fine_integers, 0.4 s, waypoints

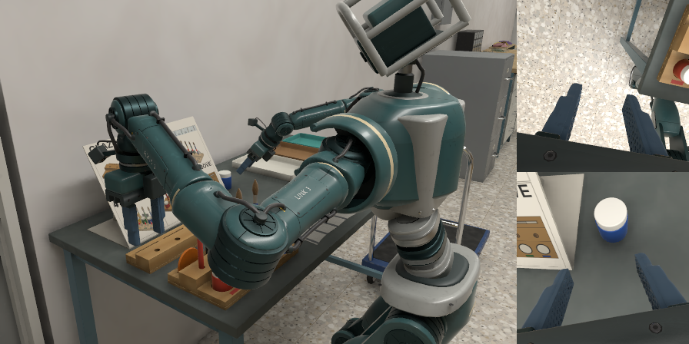R 614 -206 99, 62 16 -77, 25 -97 0, 66. L 290 481 245, 0 0 -100, 1 -100 0, 44. Base. Camera -287 925 614, 56 -75 -35, -80 -60 -1
61361,-20557,9898,-28543,-3636,-10290,6601,28954,48070,24520,31409,81,-17,4402,0,0,0

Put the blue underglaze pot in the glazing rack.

67652,-20818,8835,-28935,-2197,-10599,6406,28953,48076,24510,31402,81,-22,4402,-8,0,0
